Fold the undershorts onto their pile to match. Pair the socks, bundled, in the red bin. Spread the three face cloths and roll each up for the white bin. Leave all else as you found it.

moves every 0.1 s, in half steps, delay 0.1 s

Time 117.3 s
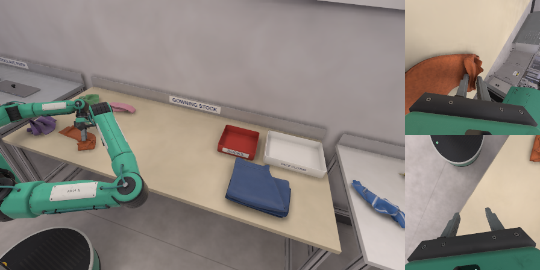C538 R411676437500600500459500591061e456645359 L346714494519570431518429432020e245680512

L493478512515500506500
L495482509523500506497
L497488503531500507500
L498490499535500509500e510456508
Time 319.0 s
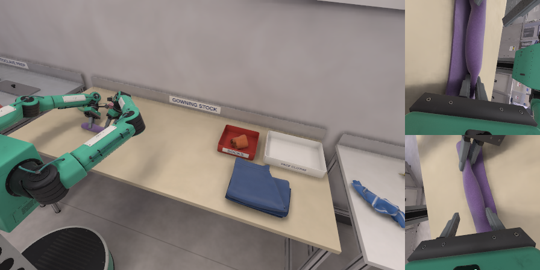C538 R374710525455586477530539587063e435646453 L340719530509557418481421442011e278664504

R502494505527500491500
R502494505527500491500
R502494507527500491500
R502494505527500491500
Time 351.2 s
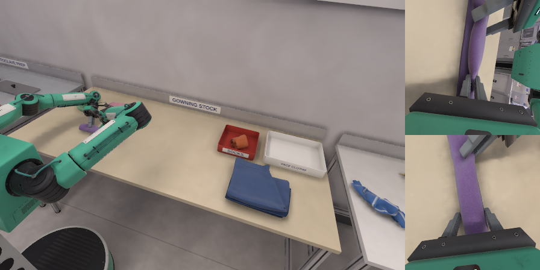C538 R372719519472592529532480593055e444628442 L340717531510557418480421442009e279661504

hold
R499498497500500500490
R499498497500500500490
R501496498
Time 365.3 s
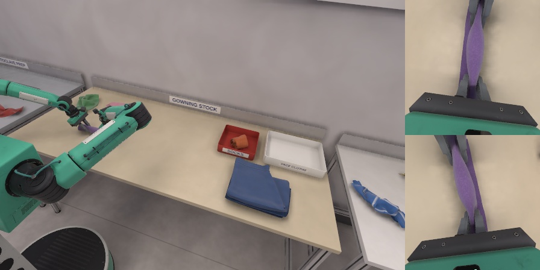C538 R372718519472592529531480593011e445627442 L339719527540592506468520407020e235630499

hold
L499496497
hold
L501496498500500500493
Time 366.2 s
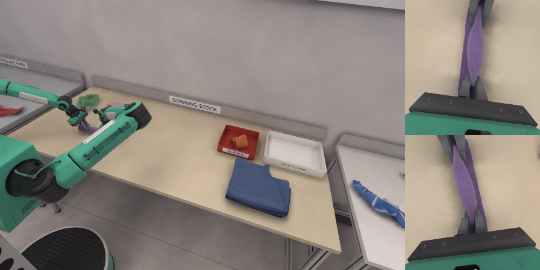C538 R372718519472592529531480593011e445627442 L339719527540592507468520407011e236630499

hold
hold
R500496496489500502500 L499496497490500505500
R498494493478500507500 L499494497480500508500
R498494493474500507500 L501494498473500509500
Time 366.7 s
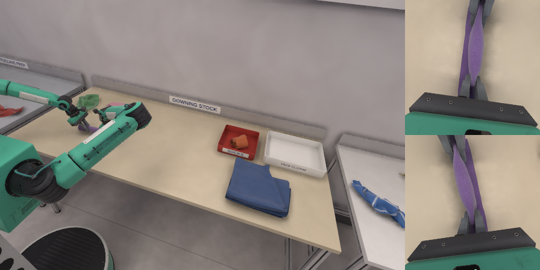C538 R371718519471593524531485594011e445630442 L339718527538593502468515406011e237631499

R498494493473500509500 L501494498473500509500
R497492490473500509500 L501494498473500509500
R497494490475500510500 L499494497473500509500
R497496490475500510500 L501494498474500507500
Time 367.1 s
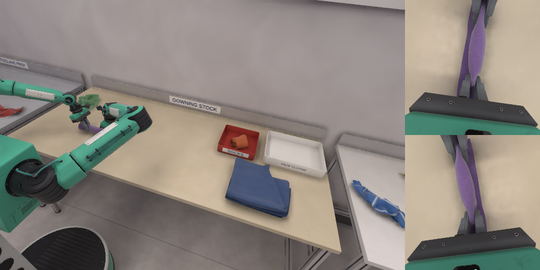C538 R371717518466594509532503595011e444634444 L339718528532594486468497405011e240634501

R498496493473500509500 L501494498474500507500e534518511
R498496493474500507500 L501496498473500509500
R498496495474500507500 L499498497475502510500
R500498496473500509500 L499498497475502510500
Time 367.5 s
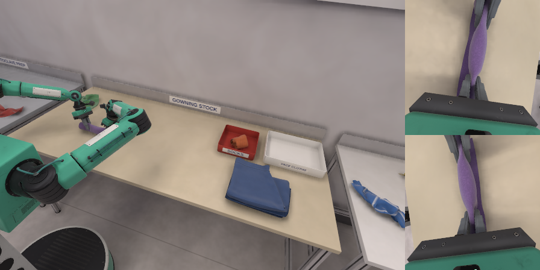C538 R371716517460591492531522592011e443639447 L339717528527591469469477408011e245638503

R501498498473500509500 L500498500473500509500
R502500501473500509500 L500498500473500509500
R500500500473500509500 L500498500473500509500
R500498500474500507500 L500498500475500510500
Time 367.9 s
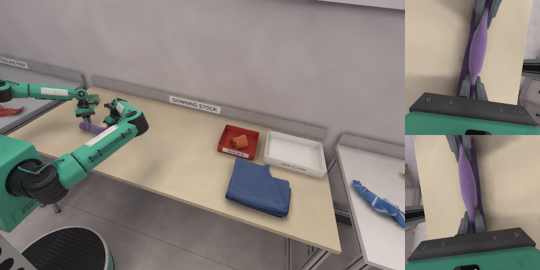C538 R371716517454585475529541586011e438645451 L339717528521585452471458414011e253643504

R501498503476500508500 L500498500475500510500
R501500503473500509500e459534525 L500498500473500509500
R502500501471500509500 L500500500471500509500
R501502503471498509500 L499502502473500509500
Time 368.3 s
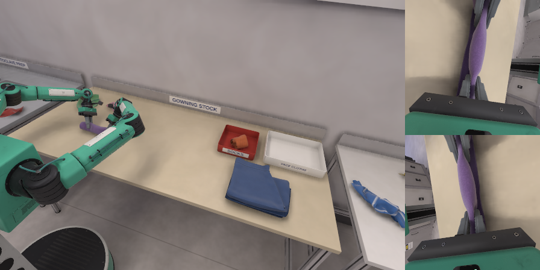C538 R371716518449576460526559577011e432651455 L339717529516576437474441423011e262648505

R501502503473498509500 L500504504472500511500
R503502503473500509500 L502504505472500511500
R503504503473500509500 L501504503473502509500
R500502500483500506500 L500502500483502506500
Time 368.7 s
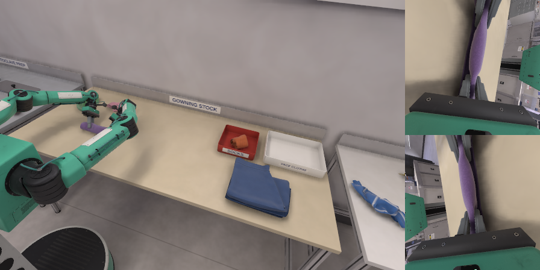C538 R371717519444563446521574563011e422659460 L340718530511562423479425437011e274657505

hold
L498496495
R500498496
hold
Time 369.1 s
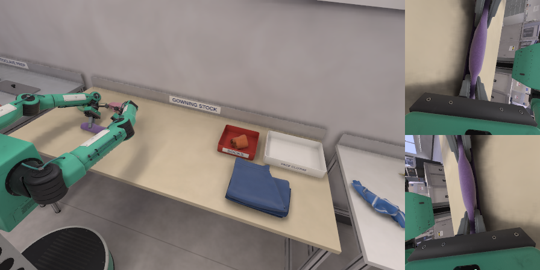C538 R371717519442557441519579558011e417662462 L340718530509557418481421443011e280661504

R500498496498500499511
R498490489
R495482483500500500523
R495480483
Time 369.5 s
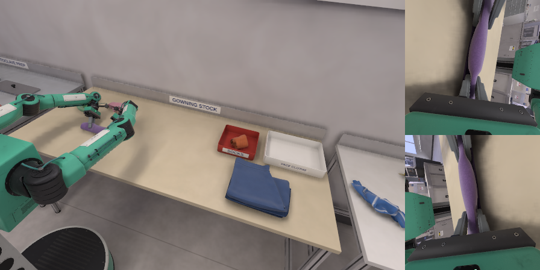C538 R371717519443557441520579557022e418662462 L340718531509557418481420443011e280661504

R498484489500500500518
R498486493
R499490497501500498503
R502492505507500498500
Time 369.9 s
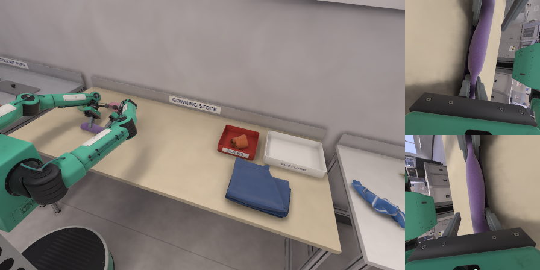C538 R371713517443557441520579557058e422659460 L340718531509557418481421442011e280661504

R505496515514500497503
R508498520517500494500
R507498522520500492500
R505494517522500493500
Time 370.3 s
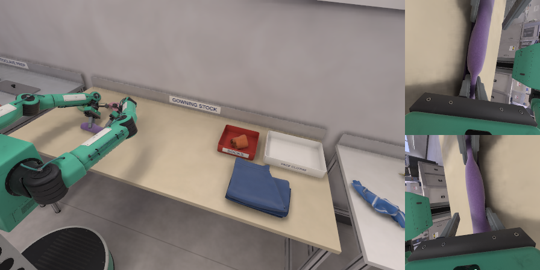C538 R372713520444563446522574564063e422657460 L340718531509557418481421442011e280661504

R505492510526500493500e518468492 Le514508497
R504488506529500491500
R502484505527500491500
R502484505527500491500
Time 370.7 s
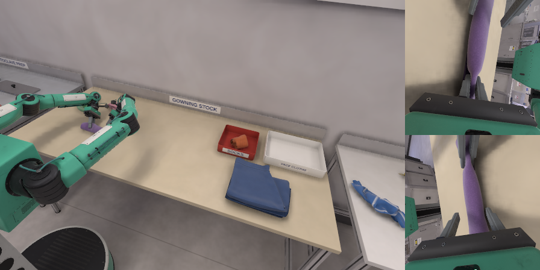C538 R373712523448575458525560576063e427650458 L340718531509557418481421442011e280661504

R502486505529500490500
R502488505529502490500
R502488505529502490500
R500490504531500490500
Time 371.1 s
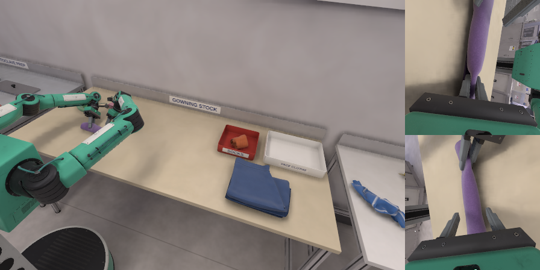C538 R373709525454585475529541587063e433642454 L340718531509557418481421443011e280661504

R500490504531500490500
R502490505531500490500e518468479
R502492507532500488500
R502494507532500488500
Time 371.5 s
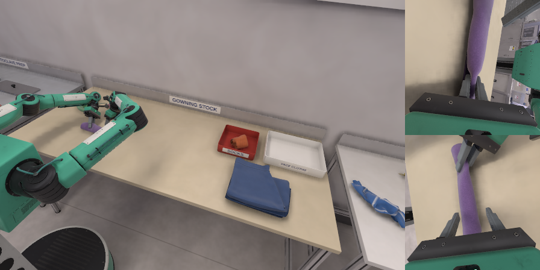C538 R374708526461592496531518593063e439635449 L340718531509557418481421442011e280661504

R500496500531500490500
R490500469529500491500
R481506442524500494500
R483504453514500497500
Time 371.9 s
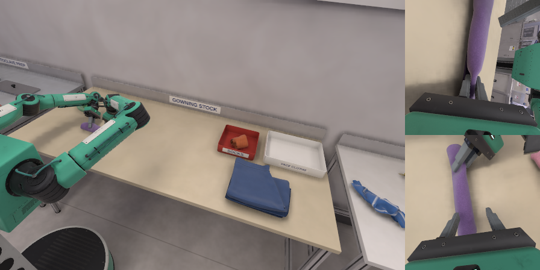C538 R374707525468593517532494595063e443628443 L340718531509557418481420443011e280661504

R492500480
hold
hold
hold
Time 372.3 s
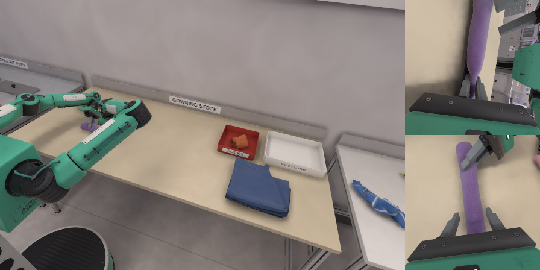C538 R372708519470593523532487594063e445624440 L340718531509557418481421442011e280661504

L496488488500500500511
L494482483500500500529
L493478485
L494484487500498500518
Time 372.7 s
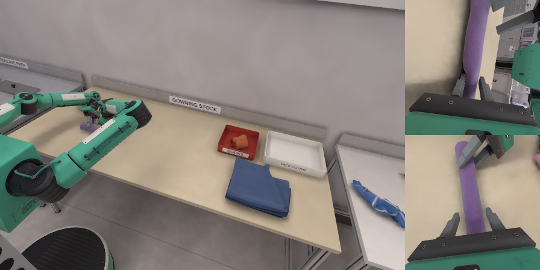C538 R372708519470593523532487594063e445624440 L339716529509557418480421442040e277659504

L496486492
L499490497503500499504
L504494508508502496500
L505496515513500494503
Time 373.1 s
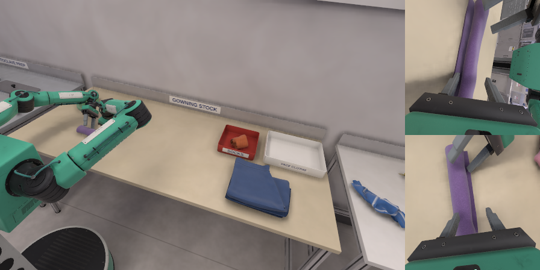C538 R372708519470593522532488594063e445624440 L339714528510557419481421442061e273657505

L508496520517500494500
L505498521519500494500
L507496515522500493500
L503492510524500492500
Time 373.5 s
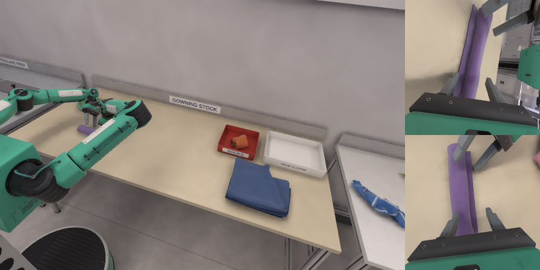C538 R372708519470593522532488594063e445624440 L340714532512566426477429433064e273654505

L502486507527498491500e468460501
L502484507529498490500
L502484505529500490500
L502486505527500491500
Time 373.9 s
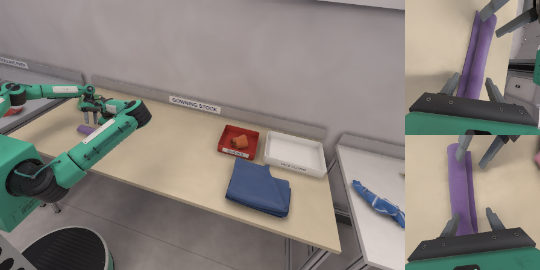C538 R372708519470593522532488594063e445624440 L341712535517578440473445421064e266646505

L502488507529500490500
L501488509531500490500
L502490507531500490500
L504490508530500488500
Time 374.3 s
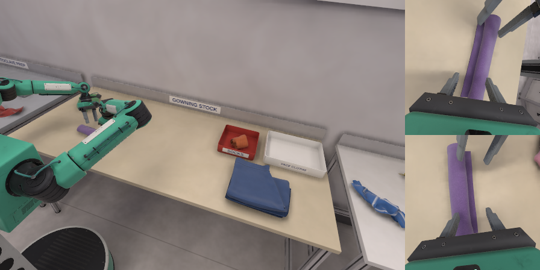C538 R372708519470593522532488594063e445624440 L342710537523588458470465411064e257639504

L504492508530498488500
L504492508531498490500
L502494507531500490500
L499496502529500490504e474476490
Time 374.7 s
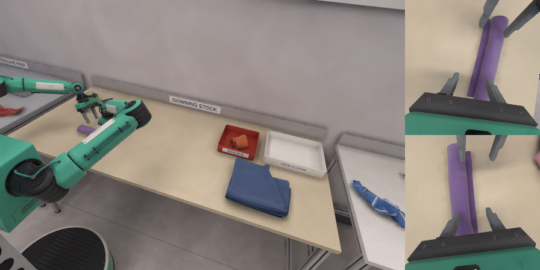C538 R371708519470593522532488594063e445624440 L343708539530593479468488406064e249634502

L491502473519500494500
L485506449
L487506459
L493502485498500499500
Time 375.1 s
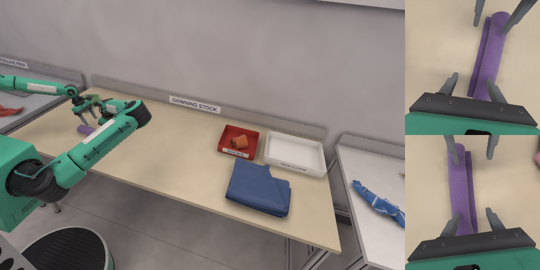C538 R372708519470593522532488594063e445624440 L341709534534594492468504405068e242628500

hold
hold
hold
hold
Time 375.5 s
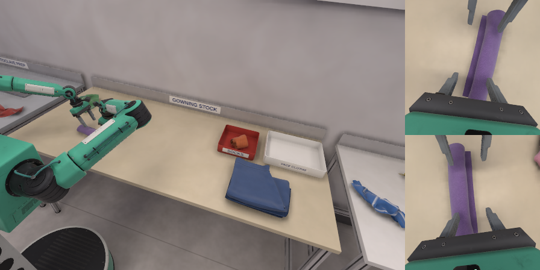C538 R372708520470593522532488594063e445625440 L340709533534593491468503405068e240629500

L500506472510504497503
L497514450519508494505
L495516451522508491500
L498516465520508492500
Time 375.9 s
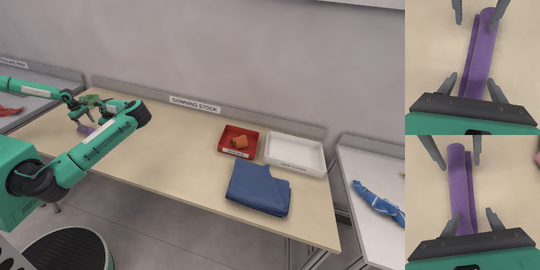C538 R372708519470593522532488594063e445624440 L340711526537593498465512407073e238627499

L500520483512506496500
L500524494
L501526498
L501522498e511510506
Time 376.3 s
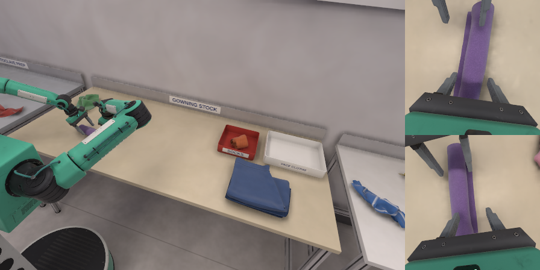C538 R372708519470593522532488594063e445625440 L340716523539592504462520410073e236626498

L499518497e509508505
L499514497500500500484e507510505
L501510498
L501504498
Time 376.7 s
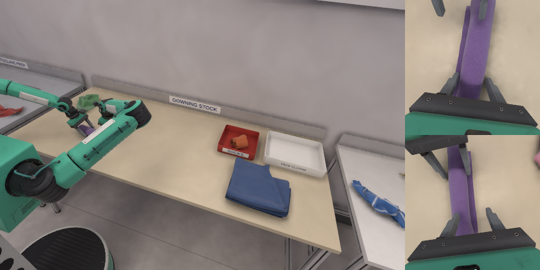C538 R371708519470593522532488594063e445624440 L340720523539592504462520410057e237628499

hold
L499498497500500500490
hold
hold
